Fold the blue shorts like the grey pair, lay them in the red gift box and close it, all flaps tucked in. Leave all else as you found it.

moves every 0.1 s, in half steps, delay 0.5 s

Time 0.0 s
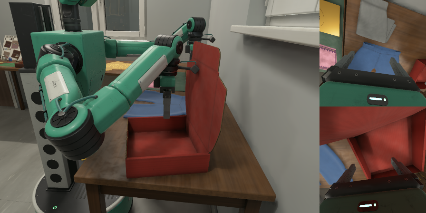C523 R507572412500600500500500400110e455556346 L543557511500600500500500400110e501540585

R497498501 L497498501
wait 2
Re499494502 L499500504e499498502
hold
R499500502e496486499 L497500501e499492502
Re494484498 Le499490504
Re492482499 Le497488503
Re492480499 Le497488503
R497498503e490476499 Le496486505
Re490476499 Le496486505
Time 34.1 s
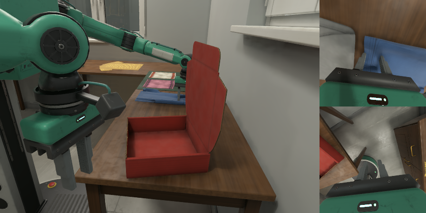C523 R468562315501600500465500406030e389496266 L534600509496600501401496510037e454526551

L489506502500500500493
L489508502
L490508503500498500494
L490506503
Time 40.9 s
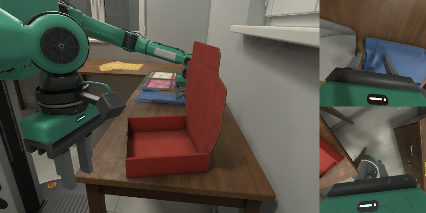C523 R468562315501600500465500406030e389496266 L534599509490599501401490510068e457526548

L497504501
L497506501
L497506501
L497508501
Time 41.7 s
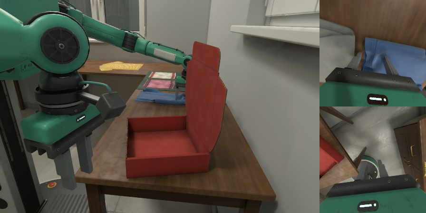C523 R468562315501600500465500406030e389496266 L534600509490600501401490510067e456527548

L496506501499500502496
L493506502
L491506501501500504495
L489506502
L487506502501500504494
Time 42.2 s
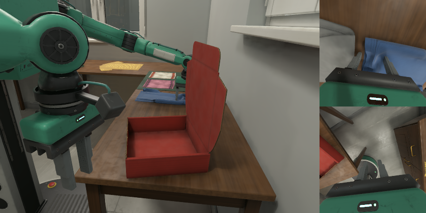C523 R468562315501600500465500406030e389496266 L534600509491600501401491510067e456527548

L484506503500500506500
L486506504500500506490
L486506504500500506490
L486506504500500506496
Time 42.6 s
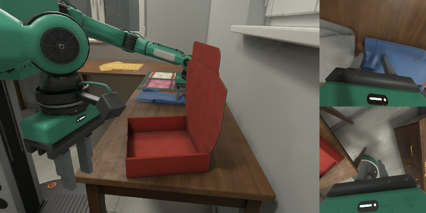C523 R468562315501600500465500406030e389496266 L534600509491600501401491510059e456527548

L486506504502500507500
L486506504502500507493
L484506503499500508500
L486506504499500508494
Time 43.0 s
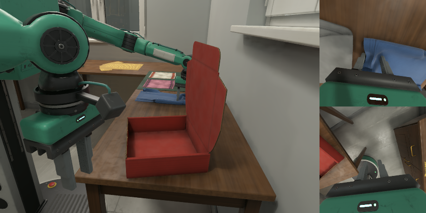C523 R468562315501600500465500406030e389496266 L533600509489599501401489510045e456527548

L486506504501500509500
L486506504501500509494
L486506504501500509500
L486504504501500509494
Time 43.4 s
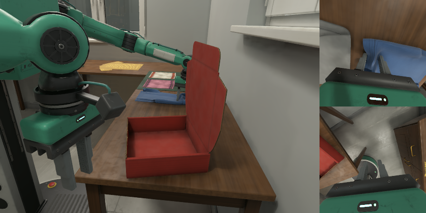C523 R468562315501600500465500406030e389496266 L531600509486599501402486510032e456527548

L486504504502500511500
L486504504502500513494
L487506502501500515500
L489504502501500515494
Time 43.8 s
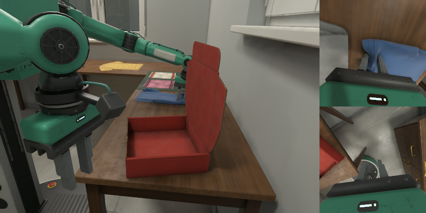C523 R468562315501600500465500406030e389496266 L530600509483598502402482510027e457527547

L489504502501500515500
L490504503502500513494
L490504503501500509500
L492504504501500504495
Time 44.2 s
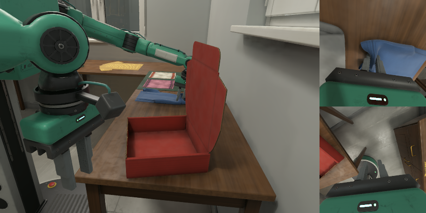C523 R468562315501600500465500406030e389496266 L528600509475597503404475510017e459527545

L493504502499500502495
L495504502
hold
hold
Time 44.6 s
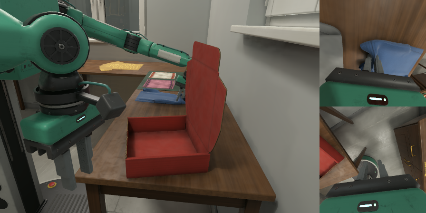C523 R468562315501600500465500406030e389496266 L528600509467594504406467510009e461527541

hold
L495494502501500496500
L493482502501500492500
L492470504498500489500
L490464503498500489500
L489460502498500487500
L485458501497500484500
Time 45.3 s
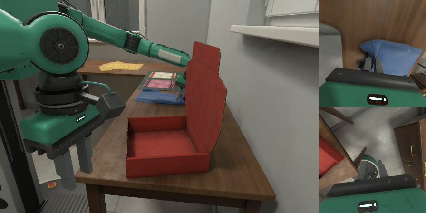C523 R468562315501600500465500406030e389496266 L527600509467594504406466510009e460527542

L480458503498500482500
L473458503498500482500
L467458503496500482500
L463458504497500480500
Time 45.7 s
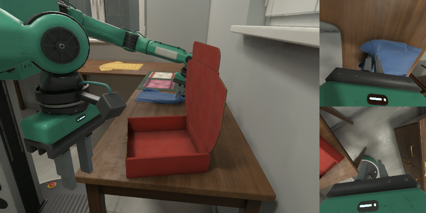C523 R468562315501600500465500406030e389496266 L526594510475597503404474510008e456525550

L456462505497500478500
L449466505497500480500
L445470506497500480500e443478548
L443476505499500478500
